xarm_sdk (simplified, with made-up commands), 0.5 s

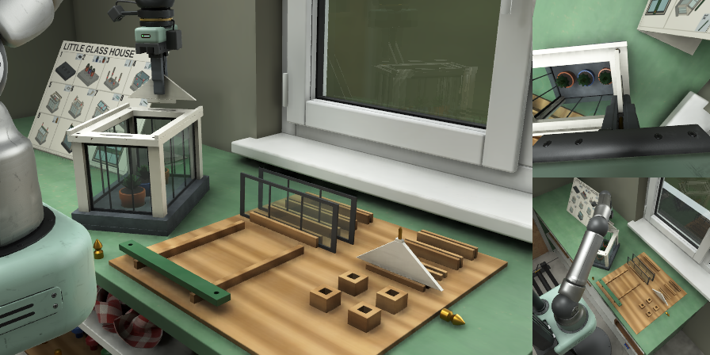R 558 425 997, 0 0 -100, 83 56 0, 5. Camera -117 -582 1209, 66 68 -32, 72 -69 0
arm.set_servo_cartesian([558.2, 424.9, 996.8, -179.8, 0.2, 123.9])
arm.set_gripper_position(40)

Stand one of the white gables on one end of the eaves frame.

arm.set_servo_cartesian([558.3, 426.4, 990.7, -180.2, 0.1, 124.3])
arm.set_gripper_position(2)
